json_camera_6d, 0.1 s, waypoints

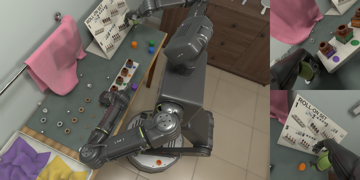R -26 -400 1206, -6 50 87, -77 -57 28, 33, tips 15 23 124, 23 71 125, 6 71 125, -10 41 66, -21 39 60. L -155 71 1124, -6 49 87, 84 50 -22, 11, tips 15 -28 123, 16 -65 124, 6 -43 73, -10 -40 65, -21 -39 59. Base. Camera 1836, 6 -49 -87
{"right": {"position": [-0.026, -0.400, 1.206], "rotation": [-0.634, 0.651, -0.417, -0.771, -0.574, 0.276], "gripper": 0.033, "thumb": [0.015, 0.023, 0.124], "index": [0.023, 0.071, 0.125], "middle": [0.006, 0.071, 0.125], "ring": [-0.010, 0.041, 0.066], "little": [-0.021, 0.039, 0.060]}, "left": {"position": [-0.155, 0.071, 1.124], "rotation": [0.538, -0.720, 0.439, 0.841, 0.495, -0.219], "gripper": 0.011, "thumb": [0.015, -0.028, 0.123], "index": [0.016, -0.065, 0.124], "middle": [0.006, -0.043, 0.073], "ring": [-0.010, -0.040, 0.065], "little": [-0.021, -0.039, 0.059]}, "base": [0.000, 0.000, 0.000]}

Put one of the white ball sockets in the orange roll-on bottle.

{"right": {"position": [-0.026, -0.400, 1.205], "rotation": [-0.627, 0.656, -0.420, -0.776, -0.571, 0.267], "gripper": 0.033, "thumb": [0.015, 0.023, 0.124], "index": [0.024, 0.070, 0.125], "middle": [0.006, 0.071, 0.126], "ring": [-0.010, 0.041, 0.065], "little": [-0.021, 0.039, 0.059]}, "left": {"position": [-0.154, 0.071, 1.124], "rotation": [0.537, -0.715, 0.448, 0.841, 0.496, -0.217], "gripper": 0.022, "thumb": [0.015, -0.021, 0.125], "index": [0.015, -0.073, 0.126], "middle": [0.006, -0.043, 0.073], "ring": [-0.010, -0.040, 0.065], "little": [-0.021, -0.039, 0.060]}, "base": [0.000, 0.000, 0.000]}
